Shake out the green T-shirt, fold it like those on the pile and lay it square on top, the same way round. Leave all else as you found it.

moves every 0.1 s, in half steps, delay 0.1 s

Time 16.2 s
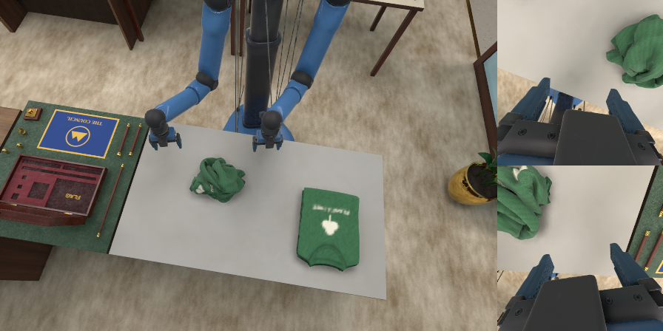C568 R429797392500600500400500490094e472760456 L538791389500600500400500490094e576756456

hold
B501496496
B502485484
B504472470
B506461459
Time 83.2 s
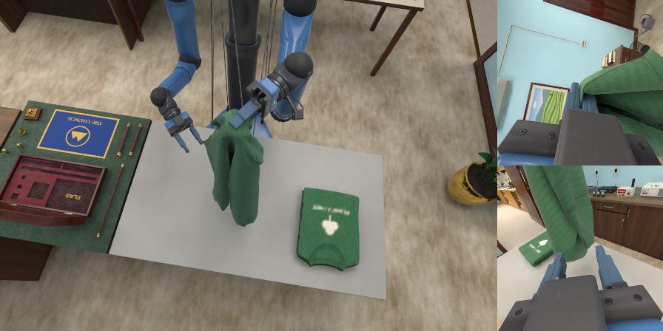C568 R466750369557525422420499440050e451765487 L502652334426510433503599511007e549722396

L497498495498526501500
L497500495500526500500
L497500495499524498500
L495498496497524499500
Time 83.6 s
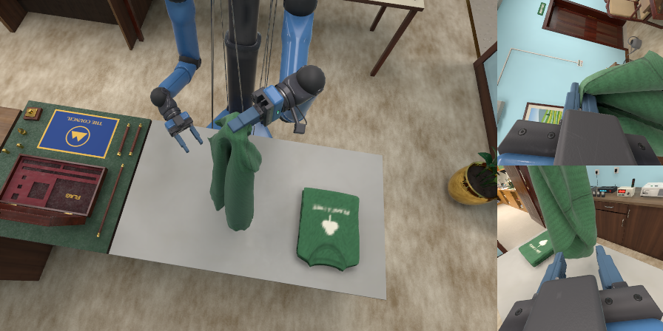C568 R466750369557525422420499440050e451765487 L502652333415510449506599510007e554719394

L497500495497526499500
L497500495499526498500
L498498497499524498500
L498500497497520499500
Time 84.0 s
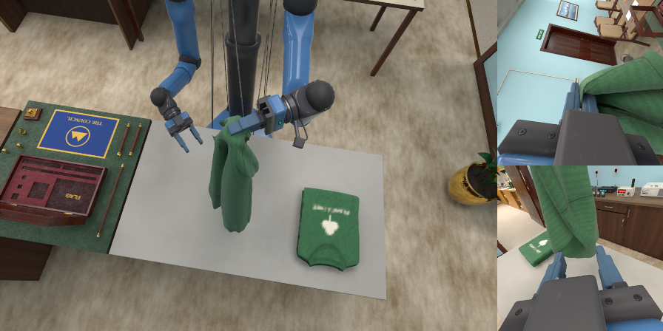C568 R466750369557525422420499441050e451765487 L501652332406510467508599508007e557715391

L499500498498516501500
L500500500500510500500
L500498500500506500500
hold
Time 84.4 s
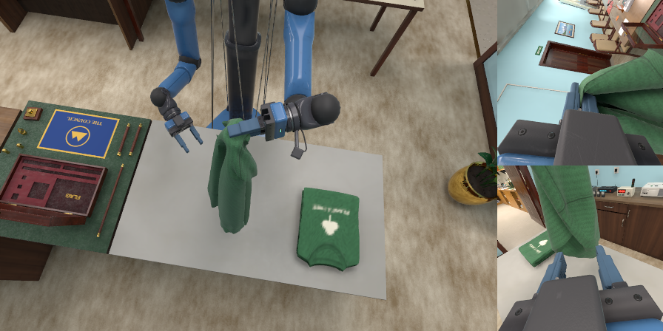C568 R466750369557525422420499440050e451765487 L501652331403510476509599506007e558712390

hold
hold
hold
hold
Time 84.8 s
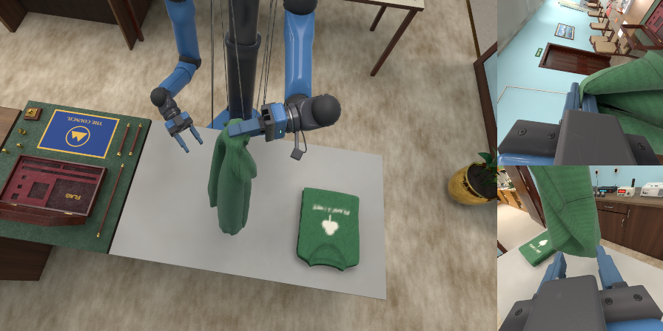C568 R466750369557525422420499440050e451765487 L501652331403510477509599506007e558712390

hold
hold
hold
hold
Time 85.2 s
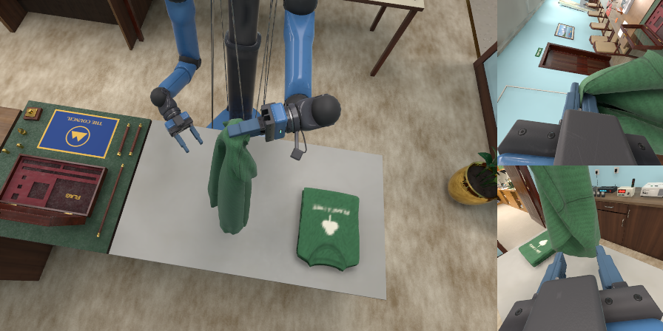C568 R466750369557525422420499440050e451765487 L501652331403510477509599506007e558712390

hold
hold
hold
hold
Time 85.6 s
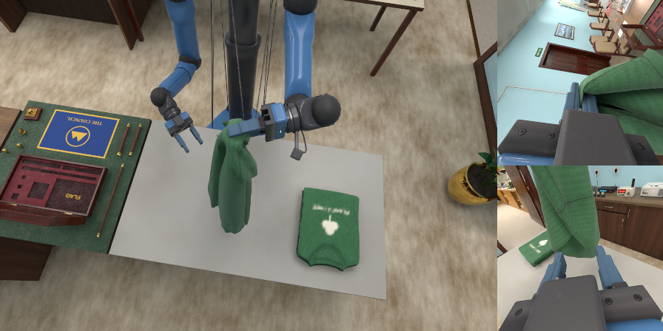C568 R466750369557525422420499440050e451765487 L501652331403510477509599506007e558712390

hold
hold
hold
hold
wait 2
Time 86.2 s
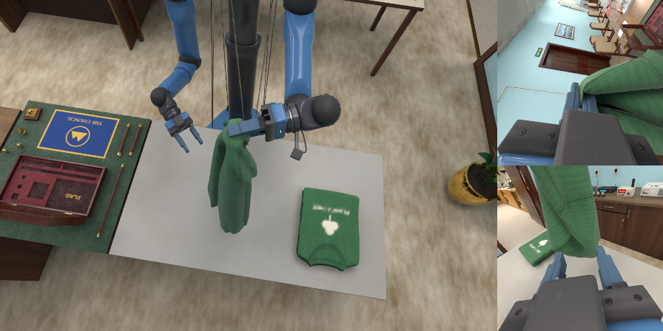C568 R466750369557525422420499440050e451765487 L501652331403510477509599506007e558712390

hold
hold
hold
R506494494499498498518
R512488489498494497500
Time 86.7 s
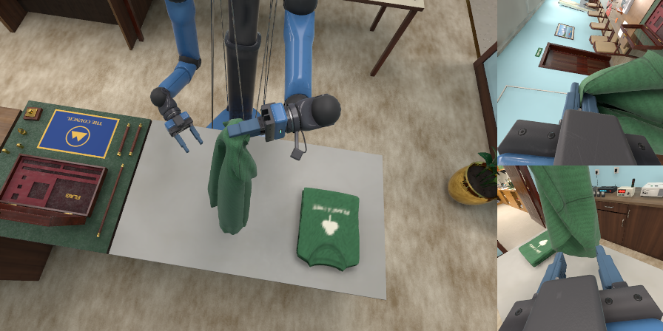C568 R466750369558525422420499440050e451765486 L501652331403510477509599506007e558712390

R520484479498490497500
R528478473496486498500
R535476469495484496500
R536478466494484494500
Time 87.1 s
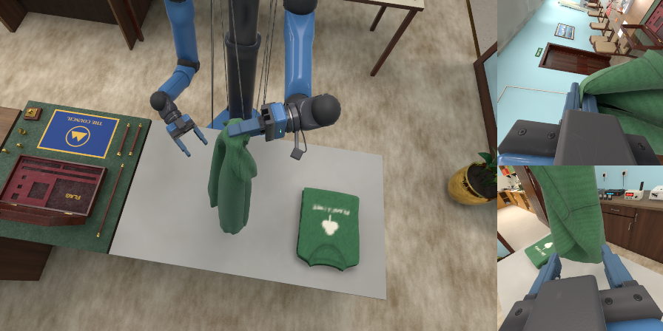C568 R471747365564522426424500435068e450764480 L501652331403510477509599506007e558712390

R539480467494484494500
R540482468495484496500
R542486469497484495500
R540490470497486495500
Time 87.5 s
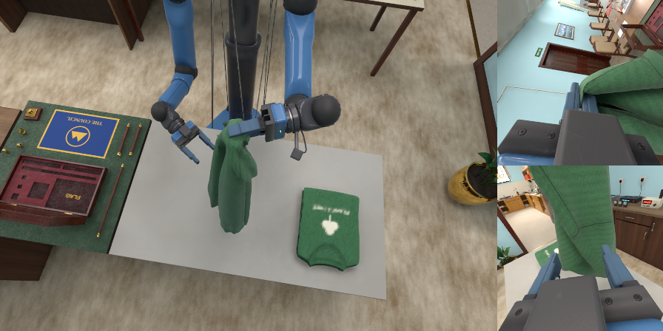C568 R480742356574516435434500425068e448762466 L501652331403510477509599506007e558712390

R538494469
R534496474
R527498482
R518498487
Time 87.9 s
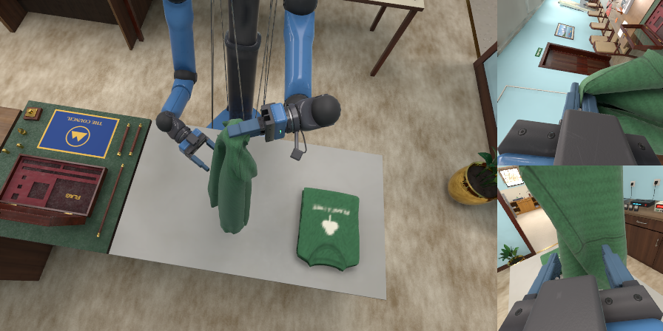C568 R489741349578514439438501422068e449761460 L501652331403510477509599506007e558712390

hold
R502500499 L499498503
hold
hold
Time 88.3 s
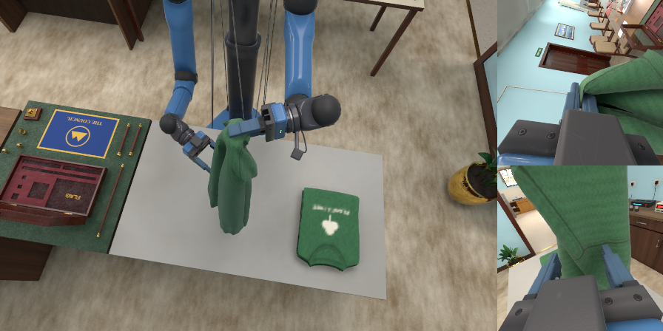C568 R490741348578514438438501422068e449760459 L501652331403510477509599506007e558712390

hold
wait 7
R505498497
R511500491
R519502485
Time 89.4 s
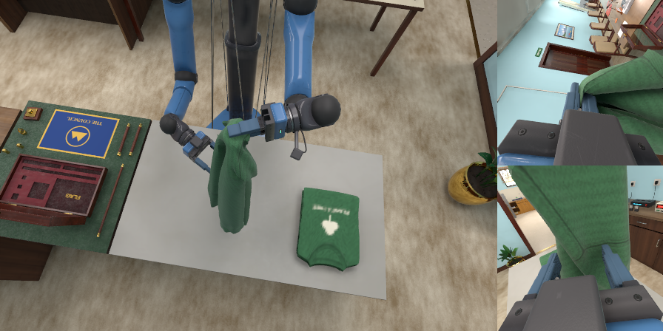C568 R491741347577514438438500422068e450760458 L500652331403510477509599506007e558712390

R526502481
R529502479
R528502480
R522502485
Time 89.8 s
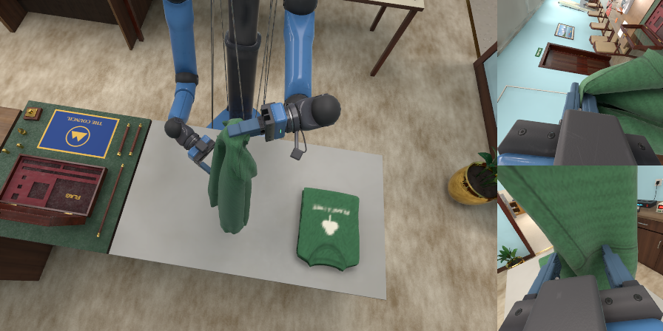C568 R496741343578514438438501422068e451759456 L500652331403510477509599506007e558712390

R515500489
hold
hold
hold
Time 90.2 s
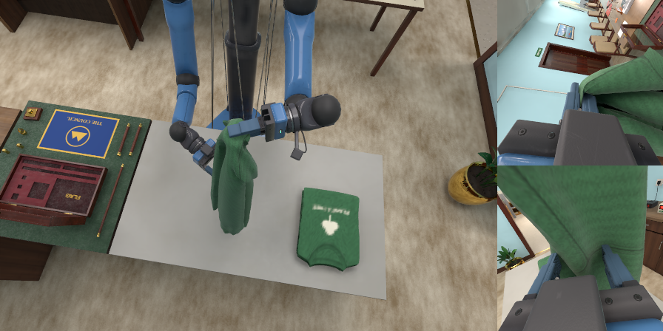C568 R500742341578514438438500422068e452758453 L501652331403510477509599506007e558712390

hold
hold
hold
hold
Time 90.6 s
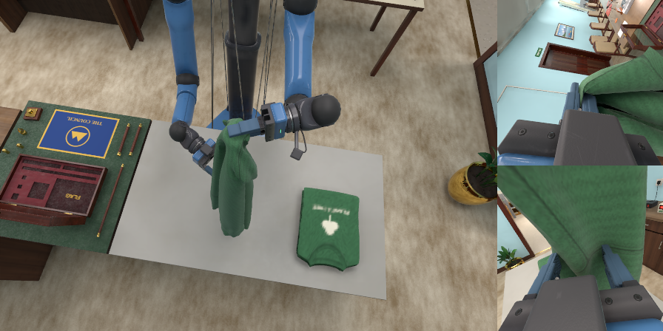C568 R499742341577514438438500422068e452758453 L501652331403510477509599506007e558712390

hold
hold
hold
hold
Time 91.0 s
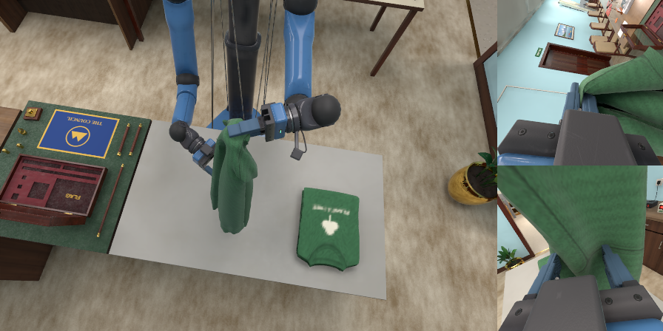C568 R499742341577514438438501422068e452758453 L501652331403510477509599506007e558712390

hold
hold
hold
hold
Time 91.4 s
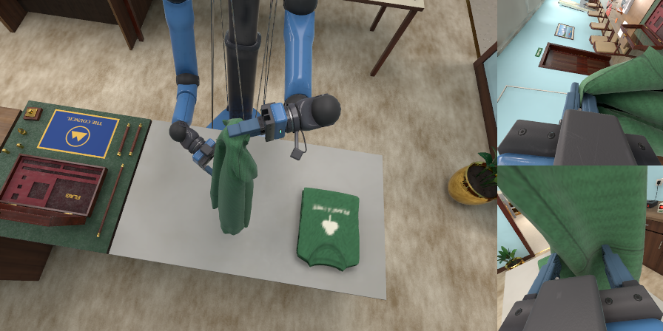C568 R499742341577514438438501422068e452758453 L501652331403510477509599506007e558712390

hold
hold
hold
hold
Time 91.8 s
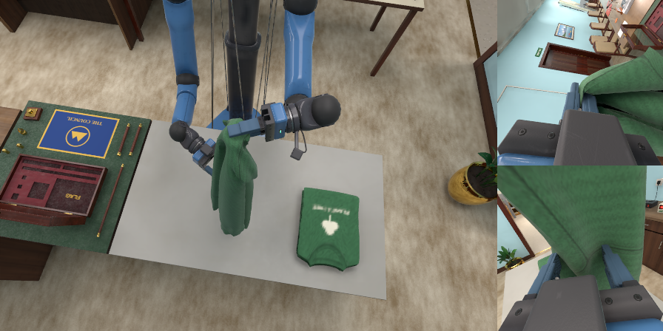C568 R499742341577514438438501422068e452758453 L501652331403510477509599506007e558712390

hold
hold
hold
hold
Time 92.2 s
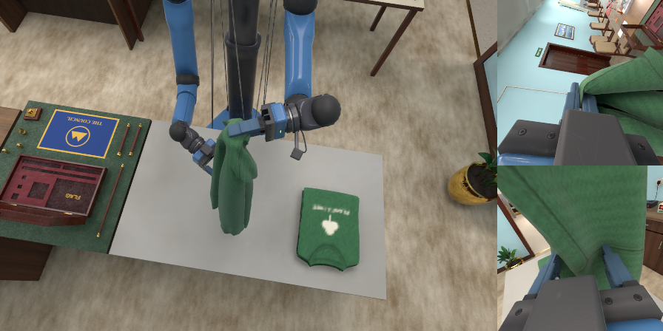C568 R499742341577514438438501422068e452758453 L501652331403510477509599506007e558712390

hold
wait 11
R503498501500500500490
R503498501500500500490
R503500501500500500490
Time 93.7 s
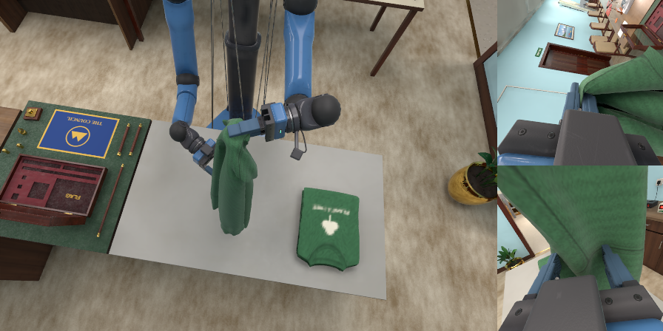C568 R500742341578514438438501422068e452758453 L501652331403510477509599506007e558712390

R503500501
R503500501500500500490
R503498501500500500490
R503498501500500500490
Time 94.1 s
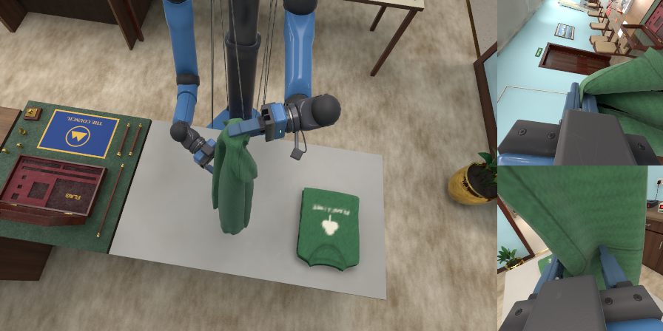C568 R500742341578514438438501422058e452758453 L501652331403510477509599506007e558712390

R503500501
R503500501
R501500502500500500490
R501498502500500500490
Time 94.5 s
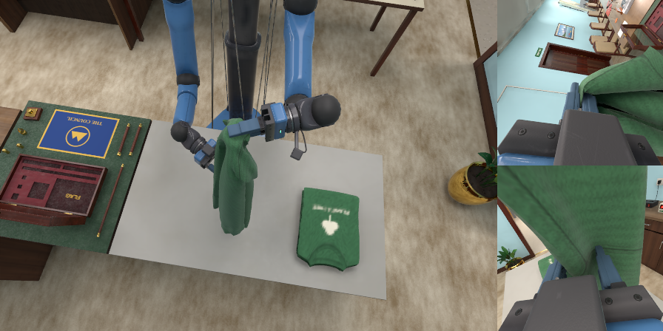C568 R501742341578514438438501422039e452758453 L501652331403510477509599506007e558712390

R500498500498500501490
R500498500498500501490
R499500503500500500490
R499500503500500500490
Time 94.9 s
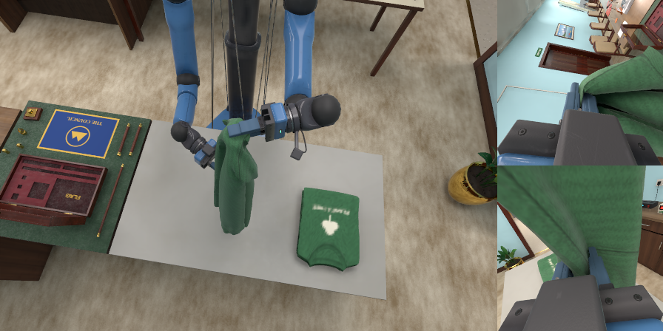C568 R501742341577514438438500422019e452758453 L501652331403510477509599506007e558712390

R500500500500500500490
R500498500500500500491
R501498502500500500495
hold
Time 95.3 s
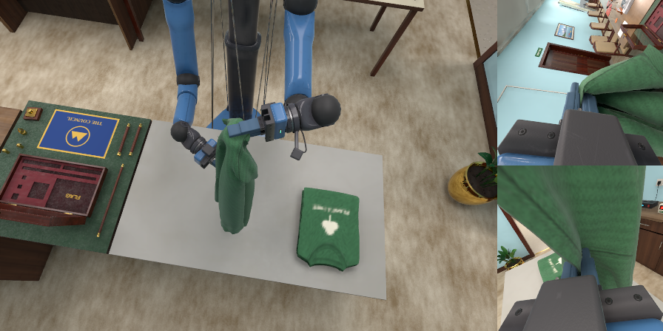C568 R501742341577514438438500422009e452758453 L501652331403510477509599506007e558712390

hold
hold
hold
hold
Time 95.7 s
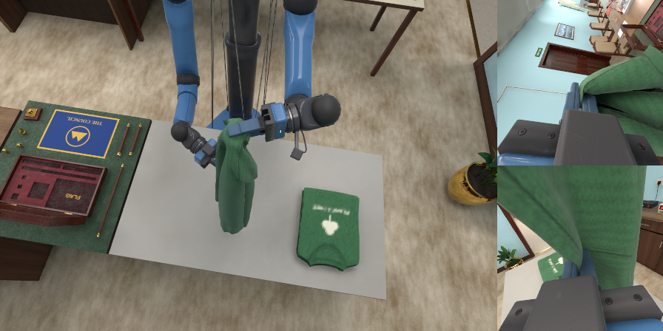C568 R501742341577514438438500422007e453758453 L501652331403510477509599506007e558712390

hold
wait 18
R493500504498500501500 L501500502500498500500
R486498508497502502500 L503502501500494500500
R477496513494504506500 L505504501499490498500
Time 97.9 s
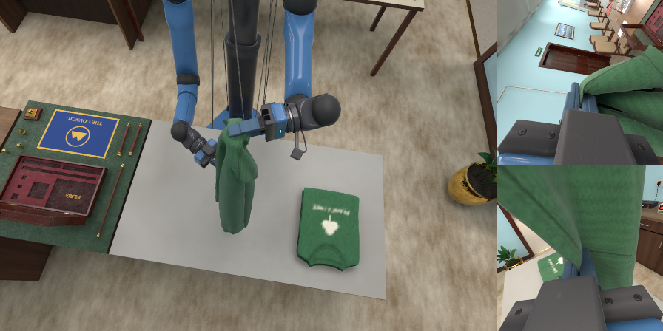C568 R500742341577514438438499422007e452758454 L501653331403510476509599506007e558713390

R470494517492506507500 L509504504499488498500
R465492520491506508500 L511506503500488500500
R463490521490506510500 L511508503500486500500
R462486517490508510500 L510508501498486501500
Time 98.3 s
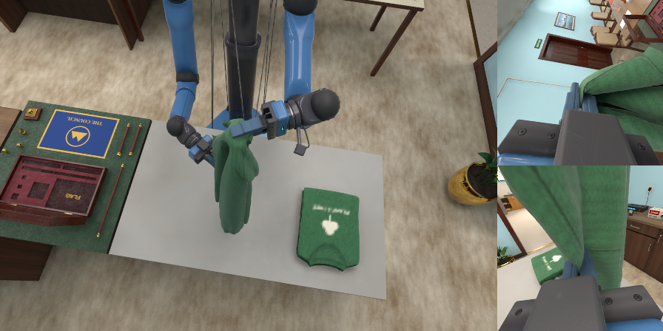C568 R493741345574514434434491425007e451760459 L503654331406511467509599507007e558717392

R461486516490508510500 L510508501500486500500
R460484511488508511500 L511508503500486500500
R459484509489510513500 L509508504500486500500
R459482509488510516500 L511510503501484497500
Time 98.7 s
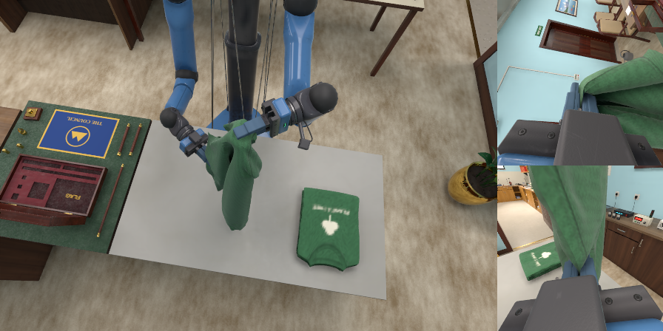C568 R484738348568515428431479431007e449761463 L505656331410511457508599508007e558721395

R457480509488512519500 L511508503501484497500
R457476509488512519500 L509508504501484497500
R458472508488512519500 L509508504501484497500
R457468506489512518500 L509510504500486500500
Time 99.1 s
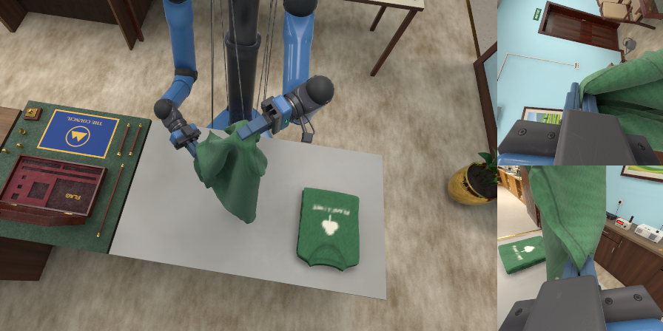C568 R476734350560517422430465438007e449762465 L507658332416512447509599510007e557723396

R457468506490512519500 L511510503500486500500
R460468507489512518500 L511508503501486497500
R464468505490510515500 L509506504501486497500
R472476504492508514500 L506504503500490500500
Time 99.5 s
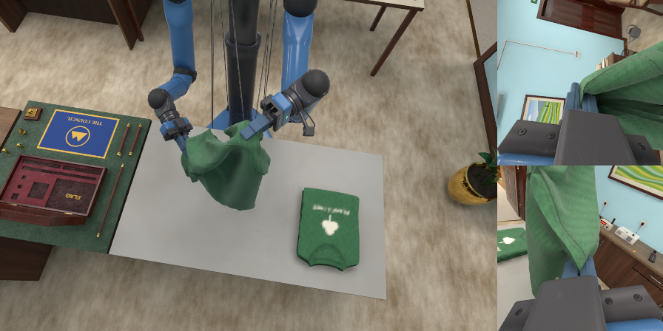C568 R465726351549518415431449449007e447762465 L510661333423514437509599511007e555727399

R483482503493506508500 L504504502500494500500
R491490500
hold
hold
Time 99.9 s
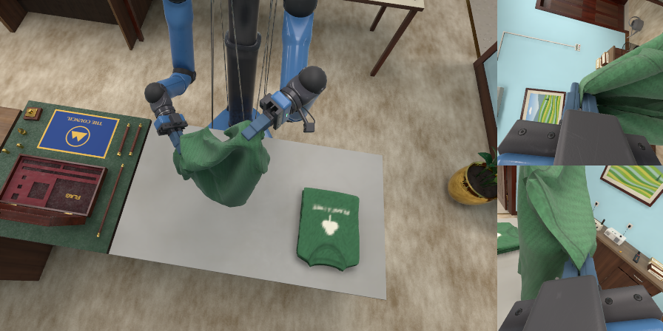C568 R462723351546517413432444453007e447762465 L510661333426514434508599512007e555728399

hold
hold
hold
L499498503
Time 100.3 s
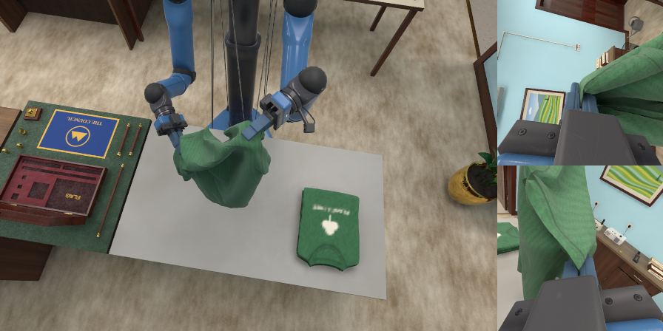C568 R462723351546517413432444453007e447762465 L510661333426514434508599512007e555728399

R501498502 L500498504
hold
L501498502
L500498500
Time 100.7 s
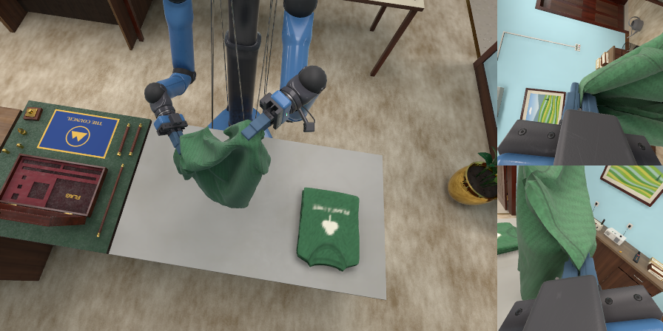C568 R462723351546517413432444453007e447762465 L510661333426514434508599512007e555728399

hold
hold
hold
hold
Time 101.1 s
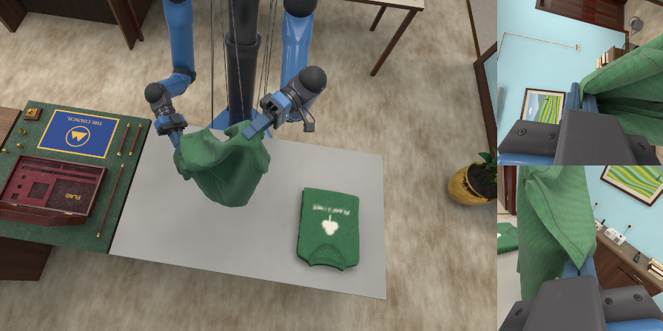C568 R462723351546517413432444453007e447762465 L510661333426514434508599512007e555728399

hold
hold
hold
hold
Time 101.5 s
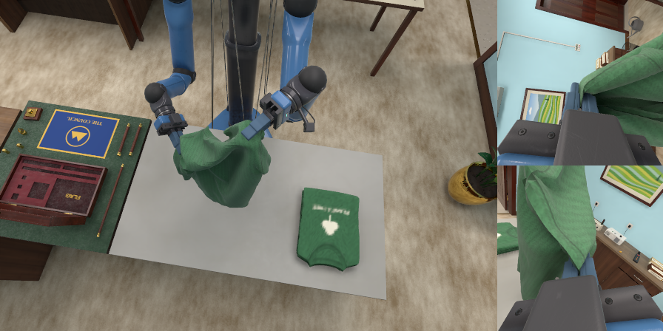C568 R462723351546517413432444453007e447762465 L510661333426514434508599512007e555728399

hold
hold
hold
hold
hold
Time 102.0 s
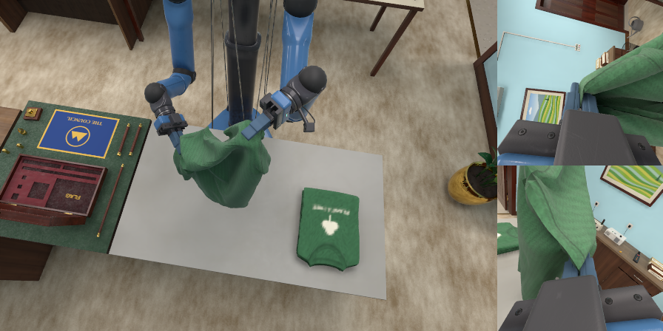C568 R462723351546517413432444453007e447762465 L510661333426514434508599512007e555728399

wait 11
R505504501502498499500 L498498501
R514512501504496495500 L497496499500504500500
R522518499506494490500 L495492499500510500500
R531524498508490486500 L494490497498512501500
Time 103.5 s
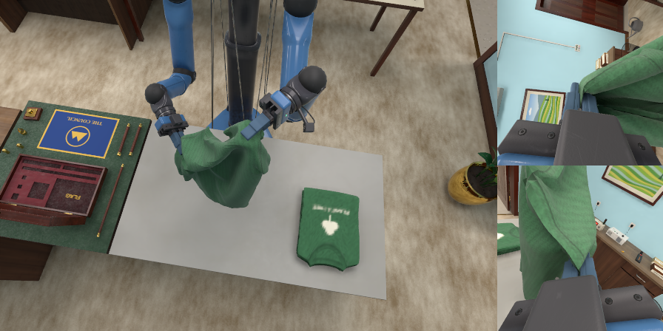C568 R464725351548518414431447450007e447762465 L510661333424514436508599512007e556727398

R537528497509488483500 L494490497498514501500
R539528496510488481500 L491490496498514501500
R537526497512488481500 L489488497498514501500
R537524497512488481500 L490488499499516503500
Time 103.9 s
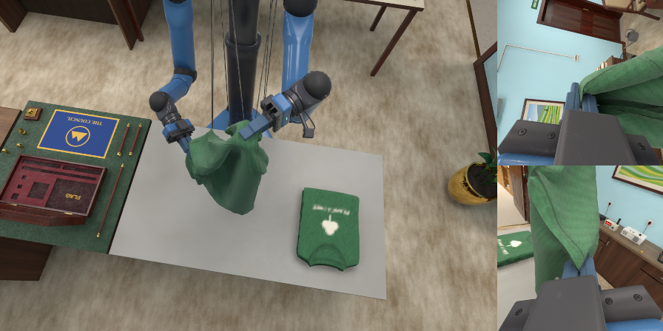C568 R472731350558517420430461441007e448762465 L508659332418513444509599510007e557724396

R537520497510488481500 L490490499499516503500
R537518497511488482500 L490490499498516501500
R537516497512490484500 L490488499498516501500
R536514495510490485500 L490490499498514501500
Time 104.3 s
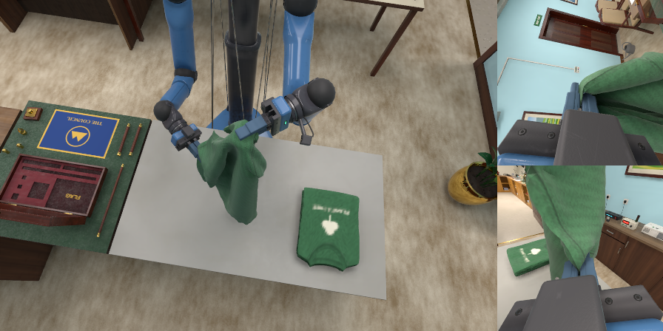C568 R481736349567515427431476432007e449762464 L505656331411511455509599508007e558720394

R534514495509492488500 L489490501498514501500
R533512493510492490500 L489490501500514500500
R533510493511492491500 L488490500500514500500
R532510491511492491500 L488490500500514500500
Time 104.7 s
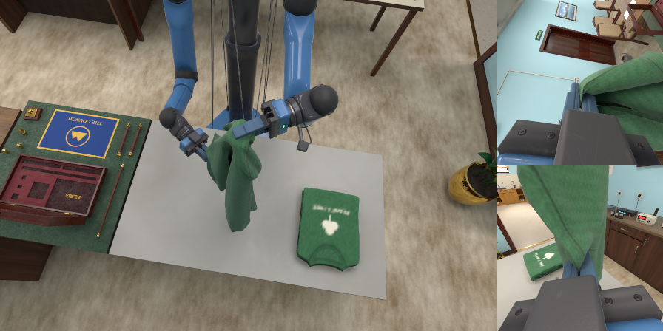C568 R488739348573514433434488426007e450761461 L503654331407511465509599507007e558716392

R529506490508492491500 L491490500500514500500
R525504491509494492500 L492490502500512500500
R518504495509496495500 L494492501500508500500
R512500498504498495500 L496494500500506500500
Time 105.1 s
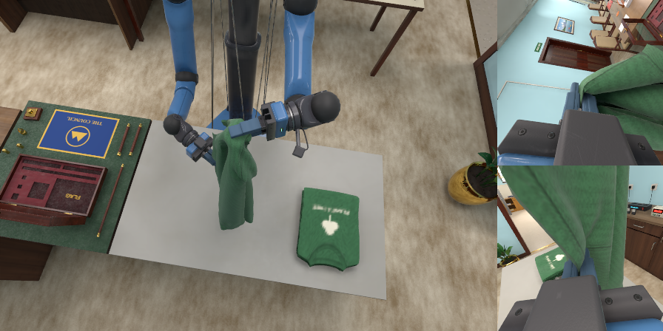C568 R495741345577515438437498422007e451759457 L501653331404511474510599506007e558713390

R506498499501498497500 L497496502
hold
hold
hold
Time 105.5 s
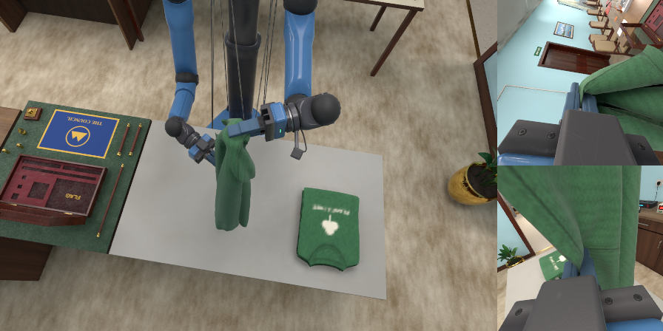C568 R496740345578514439438500421007e451759456 L500652331403511476510599506007e557712390

hold
R501500502500500500517
hold
hold
